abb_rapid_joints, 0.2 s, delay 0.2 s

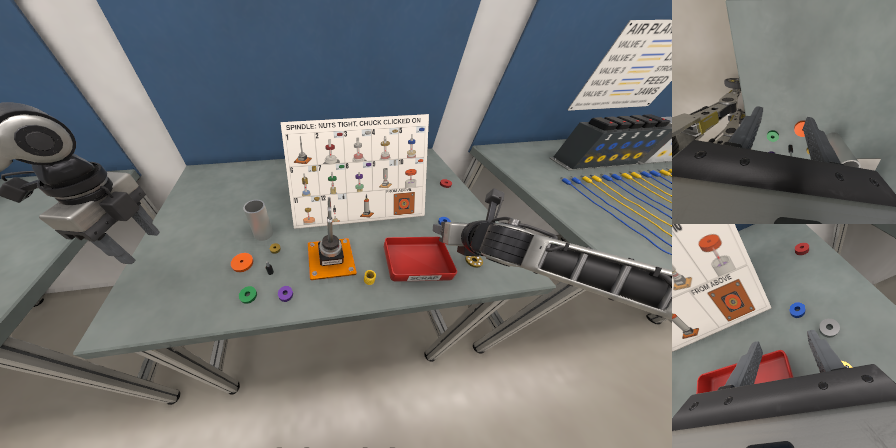R joints 45 64 -71 112 14 -54 -104, 517 -300 80, 76 -7 -64, -9 -100 0, 64. L joints 113 76 -116 110 94 -85 117, 388 371 181, 0 0 -100, 99 -10 0, 58. Torso joints 484. Base. Head 0 46. Camera 120 0 509, 70 0 -72, 0 -100 0
T_ROB_R: MoveAbsJ [44.9,63.9,-71.0,112.4,14.3,-54.0,-104.4], vmax, fine, tool0;
T_ROB_R: g_MoveTo 63.9;
T_ROB_L: MoveAbsJ [112.6,76.2,-115.6,109.9,93.6,-84.9,116.6], vmax, fine, tool0;
T_ROB_L: g_MoveTo 57.7;
Set_torso [484.3];
Set_base [0.0,0.0,0.0];
Set_head [0.0,46.0];

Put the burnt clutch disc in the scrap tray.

T_ROB_R: MoveAbsJ [45.3,55.5,-72.4,122.4,10.6,-68.1,-103.9], vmax, fine, tool0;
Set_base [-0.1,0.0,0.0];
Set_head [-0.1,45.9];
